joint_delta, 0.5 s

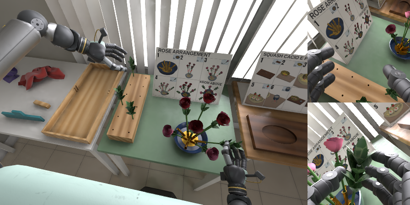R joints -41 30 -21 114 36 16 149, 406 -274 119, 100 1 0, 0 -78 -63, 28, tips 0 -29 144, 23 27 146, 0 17 147, -23 10 146. L joints 59 61 -46 91 -66 21 143, 618 248 333, 31 -74 -59, -92 -40 1, 74, tips 0 47 145, 23 -45 147, 0 -45 147, -23 -45 146. Torso joints 781. Base. Camera 125 15 739, 59 11 -80, 18 -98 0

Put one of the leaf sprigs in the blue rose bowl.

R506493497494498502497485t500508498i500495499m500493498r500498499 L500499500499500500500499t500500500i500500500m500500500r500499500 B500500500
